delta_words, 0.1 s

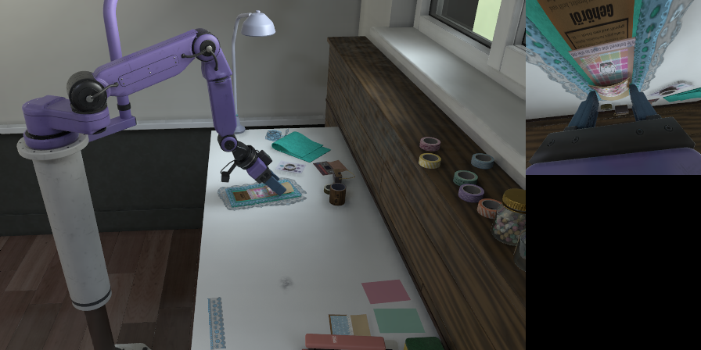R 35 717 1215, 63 75 18, -28 0 96, 56. Camera 743, 0 49 87, 100 1 0

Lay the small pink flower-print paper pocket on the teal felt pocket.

R down 1 tipaway 0 open 20
